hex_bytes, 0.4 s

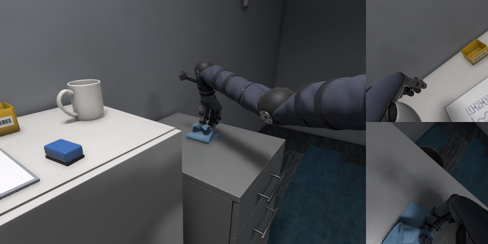R 76 338 811, -23 93 -30, 55 38 75, 0, tips 15 42 122, 20 57 125, 4 55 124, -13 52 121, -28 54 109. L -378 -58 165, 0 100 0, 79 0 -62, 96, tips 15 12 123, 21 -106 124, 4 -106 125, -13 -107 122, -28 -104 102. Camera 388, 0 37 93, 100 1 0

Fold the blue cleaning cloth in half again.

7F885C8567C87FF7FFFFF800800800800800800800800800800800800800800800800800800800800800000800800800800800800800800800800800800800800800
